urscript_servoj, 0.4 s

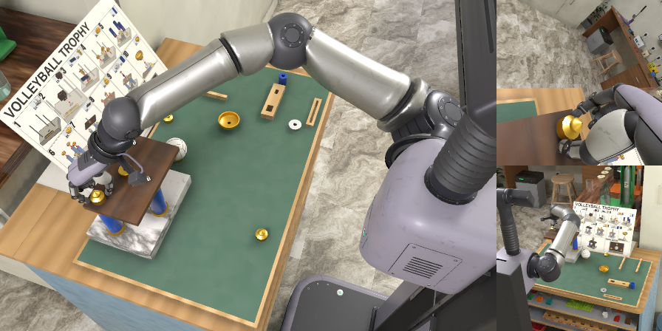R joints 114 7 56 67 -66 -39 18, 616 91 179, 0 0 -100, 81 58 0, 17, tips 9 20 104, 16 60 105, 6 38 58, -9 35 52. Torso joints 742. Base. Camera 207 372 866, 19 -53 -83, -94 -33 -1
servoj([1.9937, 0.1257, 0.9836, 1.1619, -1.1466, -0.6752, 0.3132])
rq_move(202)
set_thumb([0.009, 0.020, 0.104])
set_index([0.016, 0.060, 0.105])
set_middle([0.006, 0.038, 0.058])
set_ring([-0.009, 0.035, 0.052])
set_torso([0.742])
set_base([0.000, 0.000, 0.0000])

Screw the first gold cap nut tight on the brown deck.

rq_move(255)
set_thumb([0.001, 0.033, 0.104])
set_index([0.024, 0.048, 0.103])
set_middle([0.006, 0.038, 0.057])
set_ring([-0.009, 0.035, 0.053])
set_base([0.000, 0.000, 0.0003])
